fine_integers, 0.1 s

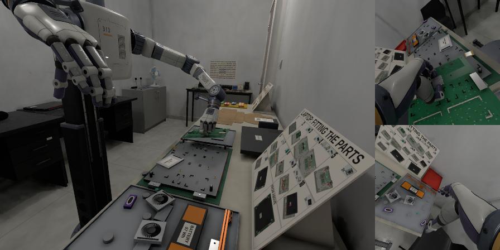R 414 -428 330, 0 0 -100, 100 0 0, 96, tips 15 -12 123, 21 106 124, 4 106 125, -13 107 122, -28 104 102. L 492 156 65, -5 0 -100, 5 100 0, 13, tips 16 -27 108, 17 -65 109, 6 -45 63, -10 -43 56, -22 -42 51. Base. Camera 693 -665 380, -32 90 -30, 94 34 3
41390,-42754,33034,-22203,-22208,27,9600,1494,-1194,12310,2112,10563,12425,394,10617,12531,-1255,10667,12163,-2812,10436,10223,49223,15575,6523,-742,-30910,24,1289,1626,-2679,10788,1735,-6471,10861,622,-4464,6294,-990,-4274,5577,-2184,-4168,5120,0,0,0

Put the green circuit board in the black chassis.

41360,-42764,33027,-22206,-22207,19,9600,1493,-1193,12310,2113,10562,12425,394,10616,12531,-1256,10666,12164,-2813,10435,10223,49824,14269,6570,1440,-30877,78,0,1739,-4360,9897,1998,-5011,10120,622,-4466,6285,-1005,-4254,5577,-2150,-4168,5127,0,5,0
